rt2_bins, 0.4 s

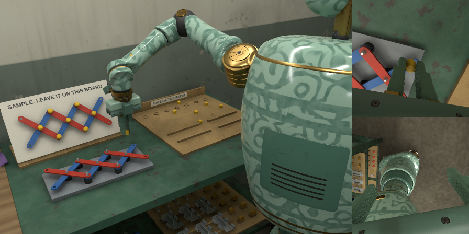R 344 -201 332, 0 0 -100, 0 -100 0, 110. L -50 613 91, 0 0 -100, 93 -38 1, 16. Base. Camera -804 -140 628, 74 53 -42, 57 -82 -3

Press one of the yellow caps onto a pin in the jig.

0 128 128 128 128 128 128 0 57 126 128 128 128 128 254 128 128 128
